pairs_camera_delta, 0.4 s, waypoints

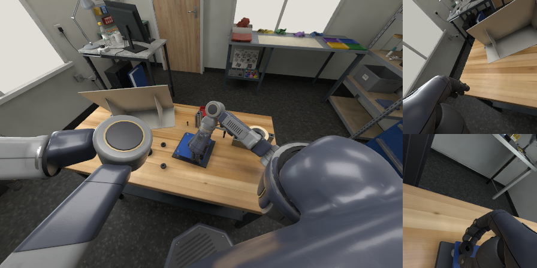R -4 108 654, 0 64 76, -64 59 -49, 20, tips 16 27 124, 24 62 125, 6 62 125, -10 42 56, -22 42 51. L -454 80 348, 0 65 76, 50 66 -56, 96, tips 15 12 123, 21 -106 124, 4 -106 125, -13 -107 122, -28 -104 102. Base. Head -30 50. Camera 1437, 0 -65 -76

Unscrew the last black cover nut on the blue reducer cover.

R: position x=+2 y=+1 z=+1 rotation rx=-0.1 ry=+1.0 rz=+0.5 grip=-14 thumb thumb_x=-1 thumb_y=+3 thumb_z=+0 index index_x=+0 index_y=-1 index_z=+0 middle middle_x=+0 middle_y=-1 middle_z=+0 ring ring_x=+0 ring_y=+0 ring_z=+0 little little_x=+0 little_y=+0 little_z=+0 | L: position x=+0 y=+0 z=-1 | base forward=+0 left=+0 turn_left=+0.0
